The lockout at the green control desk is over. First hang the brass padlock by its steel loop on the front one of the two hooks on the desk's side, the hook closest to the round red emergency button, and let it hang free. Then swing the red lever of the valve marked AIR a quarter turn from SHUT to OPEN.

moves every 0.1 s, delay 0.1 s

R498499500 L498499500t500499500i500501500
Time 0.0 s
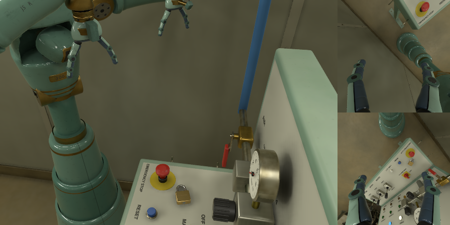C538 R459572371500600500581500559083t500451596i500549597e405556352 L502579442500600501419501441083t500550596i500451597e498565498

L498502501498501499500t500490500i500512500
L497506503494503499500t500488500
L496510505490504498500t500489500i500511500
L496514507487506497500t500492499i500504499
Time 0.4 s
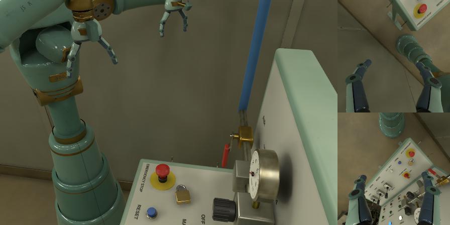C538 R459572371500600500581500559083t500451596i500549597e405555352 L501582443502600493417497444065t500538597i500462597e496571500

L496518506485507496500t500494500i500504500e481538513
L496521504484508496500t500497500i500501500e475536516
L496524501484508496500t500496501i500517499e471532518
L496528498484508496500t500501500i500503500e467527518
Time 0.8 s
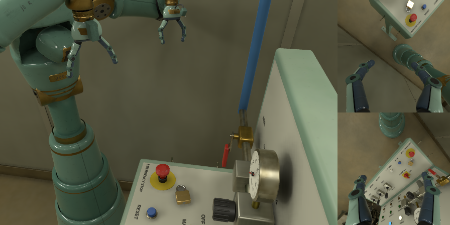C538 R459572371500600500581500559083t500450596i500549597e405555352 L501591444505595470411490455055t500533597i500467597e486587507

L498534491485508496500t500498500i500508500e469522515
L499539483486508496500t500501499i500495500e474520509
L500542475490507496500
L501541469494505496500t500501500i500495500
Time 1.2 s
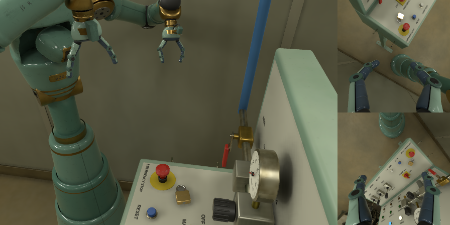C538 R459572371500600500581500559083t500450596i500549597e405555352 L501607437505587452406488468051t500532596i500470597e476595511

L502538465498504497500
L502536463500503498500
L502535461501502497500
L502535461502502497500e531497469
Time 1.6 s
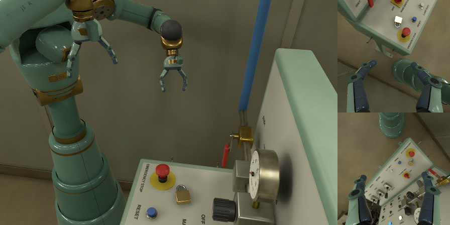C538 R460572371500600500581500559083t500450596i500549597e405555352 L502623421506586450404491472054t500533597i500468597e486592504

L503534462502503498500e521515462
L502532461502503498500e508532457
L501530458503503498500
L501529456503504498500
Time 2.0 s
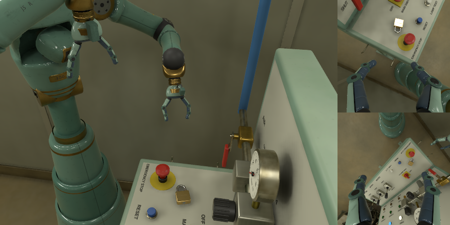C538 R459572371500600500581500559083t500450596i500549597e405555352 L505638404507588453403495476054t500533597i500468597e491603486

L501527455503505498500
R498500501 L501525454504505498500
L502523455504504498500
L502521457503504498500
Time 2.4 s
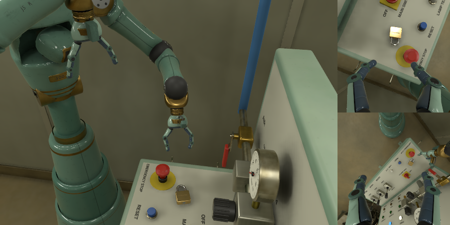C538 R459572371500600500581500559083t500450596i500549597e405556352 L506649385506590457402498482054t500533597i500468597e489612464

L501516464503504498500
L500511474
L500505486501501499500
R498499501 L499501495
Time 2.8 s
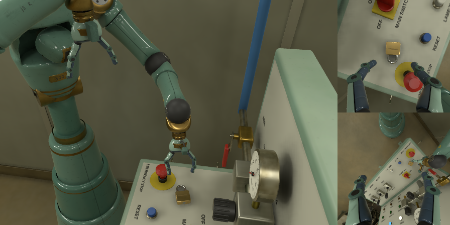C538 R459572371500600500581500559083t500450596i500549597e405555352 L507655373506592460401500486054t500533597i500468597e488613451

hold
hold
L499499501
hold
hold
L498499501
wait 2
L499500501
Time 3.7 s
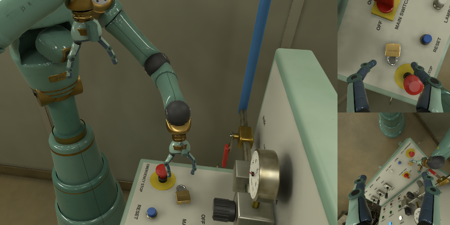C538 R459572371500600500581500559083t500450596i500549597e405555352 L507655373506592460401501486054t500533597i500468597e487613451

L500506499500501500500
L501514496
L502521493500501500500
L502525492500501500500
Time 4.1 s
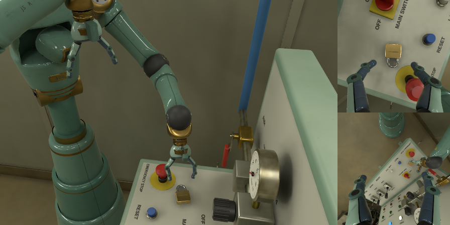C538 R459572371500600500581500559083t500450596i500549597e405555352 L508661371505592460401500487054t500533597i500468597e486613448

L501523492
L500519493
L500515494
L500512495
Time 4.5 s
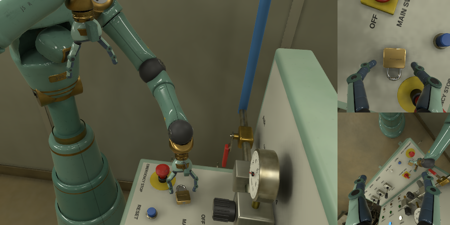C538 R459572371500600500581500559083t500450596i500549597e405555352 L508670368505592460401500488054t500533597i500468597e483614441

L499506497
hold
hold
hold
hold
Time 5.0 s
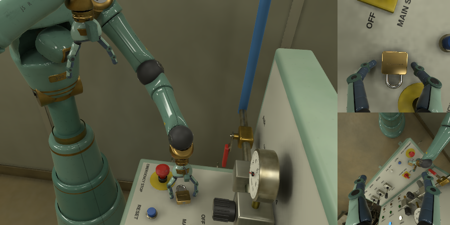C538 R459572371500600500581500559083t500450596i500549597e405555352 L508672367505592460401500488054t500533597i500468597e482613439

L499499501t500493500i500505500
L499500501t500487500i500511500
Li500511500
Lt500492500i500511500
Lt500491498i500515497
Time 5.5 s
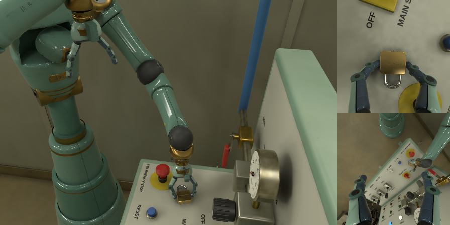C538 R459572371500600500581500559083t500450596i500549597e405555352 L508672367505592460401500488036t500523597i500476597e482613439

L498498501t500478491i500533485
L498494502499495499500t500468481i500544469
L499489503498488499500t500467481i500544468e497505506
L499483504498482500500t500466480i500545467e497506509
L498479505497477500500t500467481i500545466e497506509
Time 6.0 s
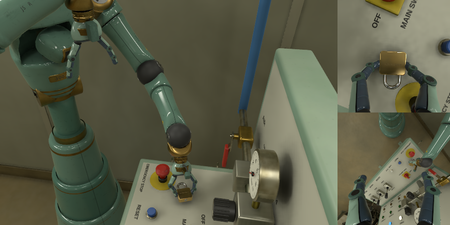C538 R459572371500600500581500559083t500450596i500549597e405555352 L509669368512591460404500473033t500520596i500476597e482615443

L499476505497475500500e499504508
L500476505497474500500e503499506
L499479506497474500500e507496505
L499481509496474501500e509495506
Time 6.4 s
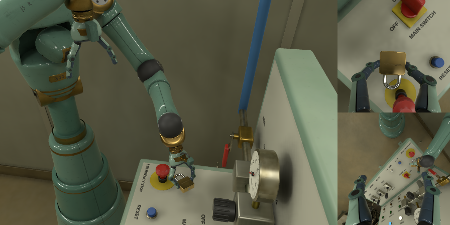C538 R459572371500600500581500559083t500450596i500549597e405555352 L509659370527589463421499439033t500520596i500476597e483616447

L498484514495474502500e509495510
L497488518494474502500e509495513
L496494524494474502500e508496518
L495498529493475503500e505499523
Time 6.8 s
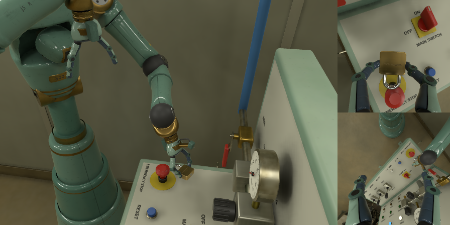C538 R459572371500600500581500559083t500450596i500549597e405555352 L509655377538587468449491414033t500520596i500476597e487614453

L495501533491476503500e504499527
L495503535491475504500e509492528
L494504536491475504500e515484526
L495505536491476504500e517479523
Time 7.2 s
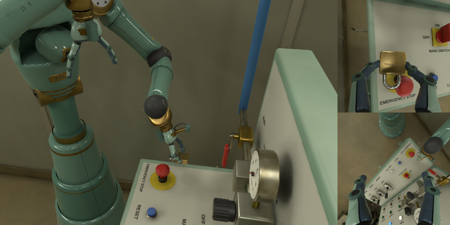C538 R459572371500600500581500559083t500451596i500549597e405555352 L507656391544585472483477404033t500520596i500476597e490611466

L495505534491476505500e513481521
L495505532491476507500e508486519
L495505530492476509500e502492519
L495505527492477510500e499495519
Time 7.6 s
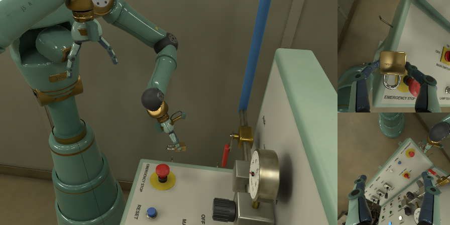C538 R459572371500600500581500559083t500450596i500549597e405556352 L505658405545586477519465408033t500520596i500476597e494604475

L496505524492478512500
L496505521492479513500
L497505518492479515500
L497506516491480516500
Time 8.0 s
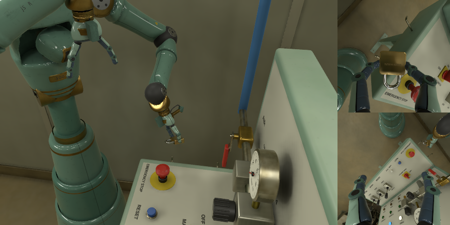C538 R459572371500600500581500559083t500450596i500549597e405556352 L504661414535591479553462424033t500520596i500476597e493602483

L497506514491482516500
L497506512491483517500
L498505511491483518500
L498505511491483518500
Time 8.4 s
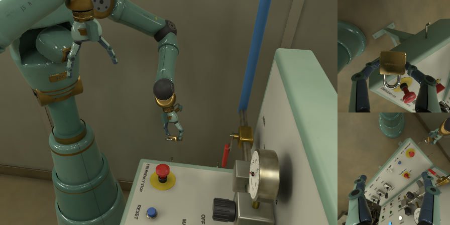C538 R459572371500600500581500559083t500450596i500549597e405556352 L503664420517595474579471447033t500520596i500476597e493598489

L498506511492483517500
L497506511492483517500
L497506510491484517500
L498505510492485516500
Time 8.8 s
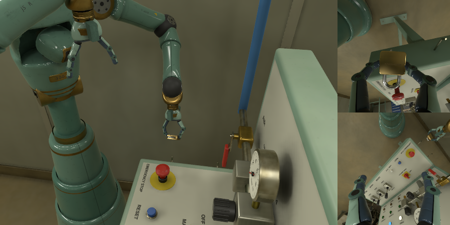C538 R459572371500600500581500559083t500450596i500549597e405556352 L502667424501593464595488471033t500520596i500476597e493595493

L498504508494488512500
L498502506496492508500
L498500503498496504500
hold
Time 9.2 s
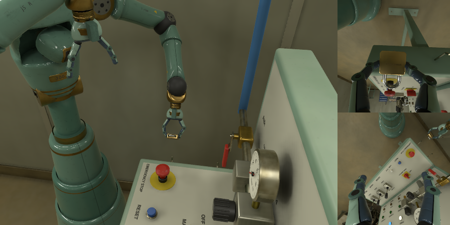C538 R459572371500600500581500559083t500450596i500549597e405556352 L502669426494590457599500484033t500520596i500476597e493593495

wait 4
L498499500
hold
hold
L499509498
L499520495
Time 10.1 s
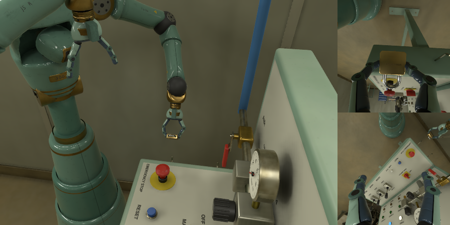C538 R459572371500600500581500559083t500450596i500549597e405556352 L502669426494590458599500484033t500520596i500476597e492595494

L499527492
L500529492
L500529492
L499527493
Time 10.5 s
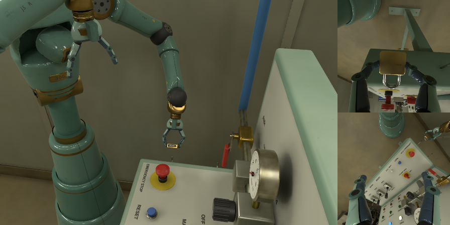C538 R459572371500600500581500559083t500450596i500549597e405556352 L502681423493590458599500484033t500520596i500476597e488606488

L499521493
L498515493
L498511494498500500500
L498508494497500500500
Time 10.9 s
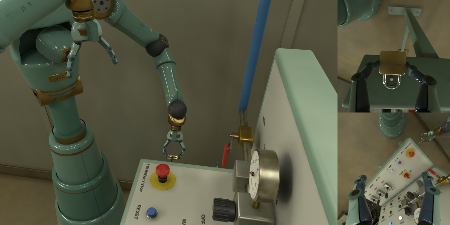C538 R459572371500600500581500559083t500450596i500549597e405556352 L502690420493590457599500484033t500520596i500476597e485612482

L498506495494500501500
L498504496491500501500
L498503496487500502500
L498503496483500503500
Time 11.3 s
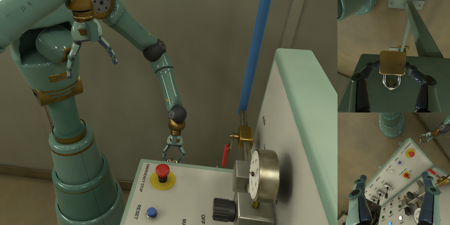C538 R459572371500600500581500559083t500450596i500549597e405556352 L502693417492585448599500484033t500520596i500476597e482615481

L498502495482500503500
L498502495482500502500
L498501496484500501500
L498501497488500501500
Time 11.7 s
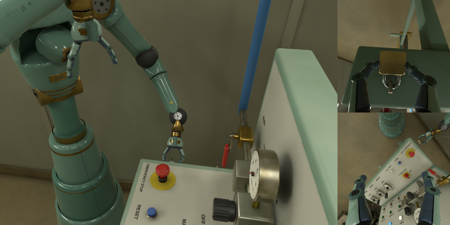C538 R459572371500600500581500559083t500450596i500549597e405556352 L502695415489568428599500485033t500520596i500476597e474622477

L498503499
L498504499498500500500
L499502500
hold
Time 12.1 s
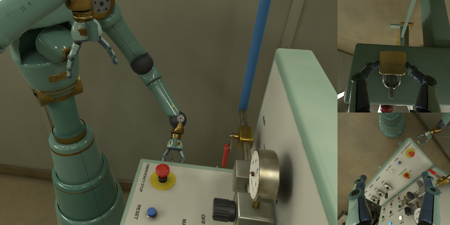C538 R459572371500600500581500559083t500450596i500549597e405556352 L501696414488562422599500485033t500520596i500476597e472623474

hold
hold
Lt500482494i500529489
L499499502t500499500i500501500
L499498502t500502500i500498500
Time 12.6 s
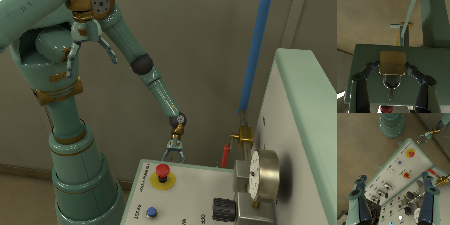C538 R459572371500600500581500559083t500450596i500549597e405556352 L501696415488562423599500485035t500521596i500475597e472623474

L499496504t500504500i500497500
L500491511t500509500i500493500
L501485518t500510500i500493500
L502477522500497499500t500507500i500496500
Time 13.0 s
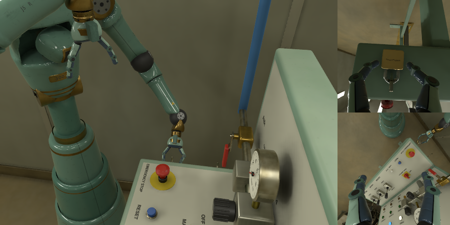C538 R459572371500600500581500559083t500450596i500549597e405556352 L502693419488562423599500485049t500529596i500469597e472621480

L502469522499492499500t500502500
L502461516497486498500
L502456508496481497500
L502456501496478497500
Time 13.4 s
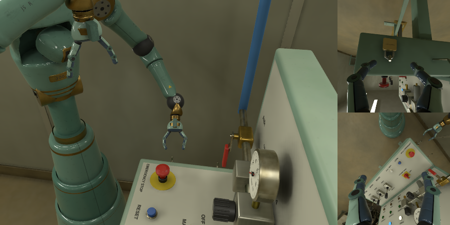C538 R459572371500600500581500559083t500450596i500549597e405556352 L504677425505560420600497504053t500532596i500468597e472612498

L503457495495477497500
L504460488494477497500
L506463484495477497500
L508466481496477496500
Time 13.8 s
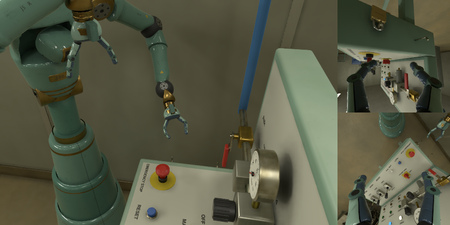C538 R459572371500600500581500559083t500450596i500549597e405556352 L506660421534554422593494536053t500531596i500468597e484598502

L508469477496477496500
L509473474496477496500
L509476471496477497500
L510479469496477497500
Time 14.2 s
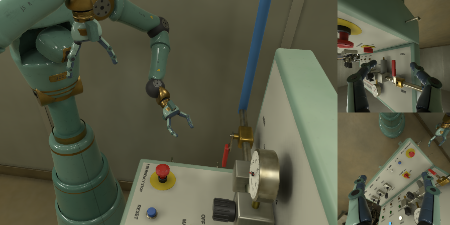C538 R459572371500600500581500559083t500450596i500549597e405556352 L511649410561547436575493566053t500531596i500468597e486603495

L511483468496478497500
L511488467496478496500
L511491466496477496500e486531448
L512494465496477496500e486525442
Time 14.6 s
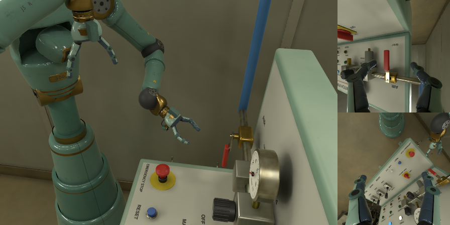C538 R459572371500600500581500559083t500450596i500549597e405555352 L517644396581540457549495587053t500531596i500468597e480617477

L514498465495478497500e486519439
L517501467496480497500
L521502470497482497500
L524505479498488498500
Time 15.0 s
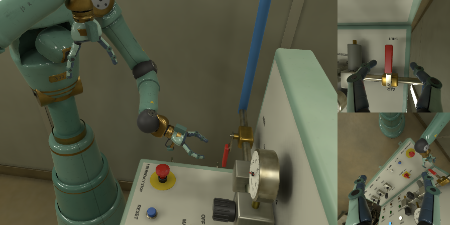C538 R459572371500600500581500559083t500450596i500549597e405556352 L525644383592535481520498598053t500531596i500468597e475622452

L525507489499495499500
L524507496499498500500
L519506498
L510503499
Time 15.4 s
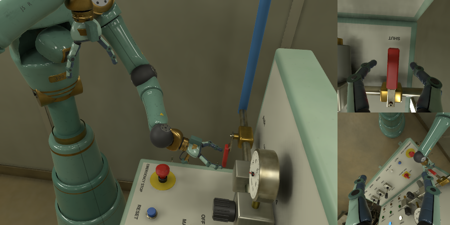C538 R459572371500600500581500559083t500450596i500549597e405555352 L535648379593534486515500599053t500531596i500468597e477619444

L503500500
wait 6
L499499501
hold
hold
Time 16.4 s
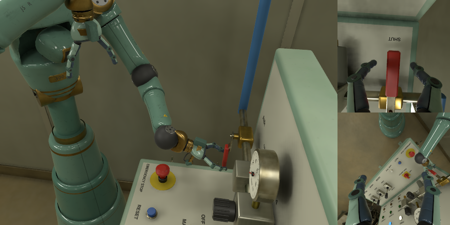C538 R459572371500600500581500559083t500450596i500549597e405555352 L536648379593534486515500599053t500531596i500468597e477619443

L499500501t500494500i500505500
L500501501t500488500i500512500
hold
L499500500t500489500i500512500
Lt500488500i500512500
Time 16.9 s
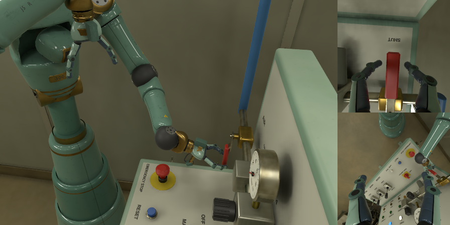C538 R459572371500600500581500559083t500450596i500549597e405555352 L537649379593534486515500599030t500520596i500479597e477619443

L498499500t500494500i500507499
L498498497495500500500t500490496i500516494
L497498492488500501500t500480489i500529482
L496496486482500503500t500469478i500537468
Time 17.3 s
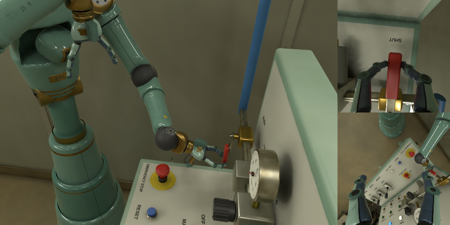C538 R459572371500600500581500559083t500450596i500549597e405555352 L537649378593534484515507599015t500516596i500490595e477619442

L495495481477501504500t500466475i500533470
L495493479475501504500i500532472
L494490479474501503500t500467477
L494488480473501503500t500468477
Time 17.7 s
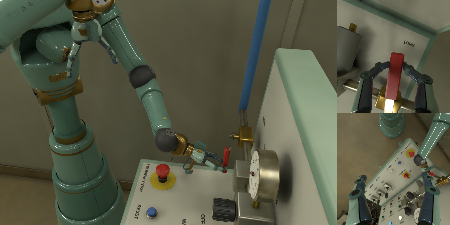C538 R459572371500600500581500559083t500450596i500549597e405556352 L536647370591531473513541590014t500516596i500491595e475619439

R498499501 L495486481473501504500
L495484482473501504500
L495482483473501503500
L495480485473500503500
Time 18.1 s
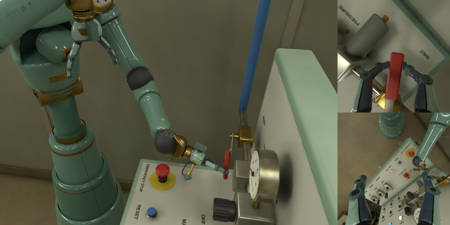C538 R459572371500600500581500559083t500450596i500549597e405555352 L535643363589524462510572569014t500515596i500491595e474619437

L495479487473500504500
L495478489473501504500
L496476492474501503500
L496476494474500503500
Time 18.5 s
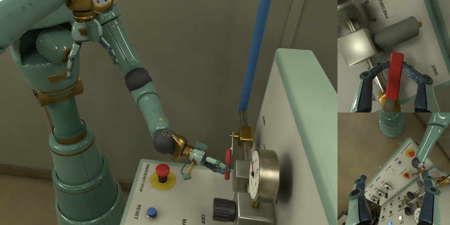C538 R460572371500600500581500559083t500450596i500549597e405555352 L534635358588513454505593537014t500516596i500491595e472619436

L496476496474500503500
L497477499475500503500
L497478501477500503500
L497482502482500502500
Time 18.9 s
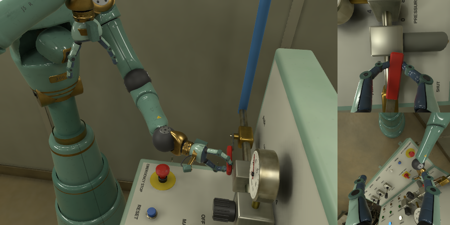C538 R459572371500600500581500559083t500450596i500549597e405555352 L533627356588501452500600502014t500516596i500491595e472619435

L497486503487500501500
hold
L497493502497500500500t500466476i500529475
hold
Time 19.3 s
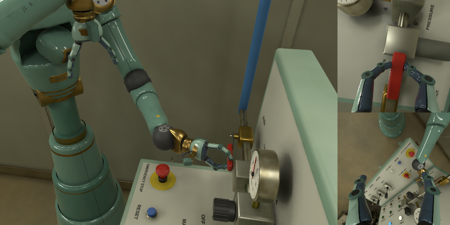C538 R460572371500600500581500559083t500450596i500549597e405555352 L533624356588497452498599490014t500519596i500494594e472619435

Li500527477
L497497502500500499500t500470484i500522484
L497497503t500489497i500509496
L496496503t500502500i500499500
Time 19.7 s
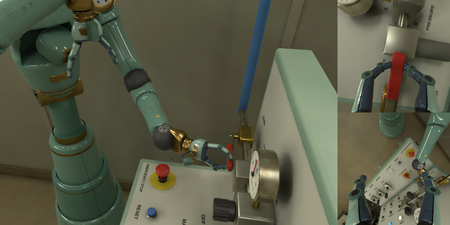C538 R459572371500600500581500559083t500450596i500549597e405555352 L533624356588497452498599490015t500519596i500494595e472619436

L496496503t500504500i500498500
L494498504t500504500i500495500
L487500508t500513500i500479502e498504506
L478501512t500514500i500479502e494509513
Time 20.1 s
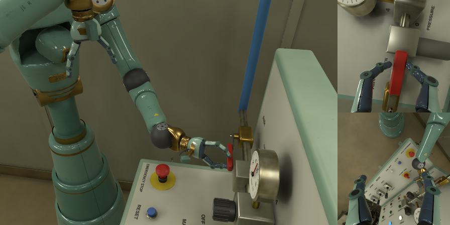C538 R459572371500600500581500559083t500450596i500549597e405555352 L531624358588496452499599489028t500527597i500488595e471620438

L469501517t500509499i500482501
L463501520t500498500
L468501518t500494500
L477500513i500498500
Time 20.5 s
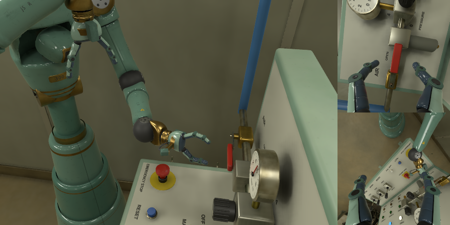C538 R459572371500600500581500559083t500450596i500549597e405555352 L517624365588496452499599490051t500533596i500471596e465626447

L488500507
hold
hold
hold
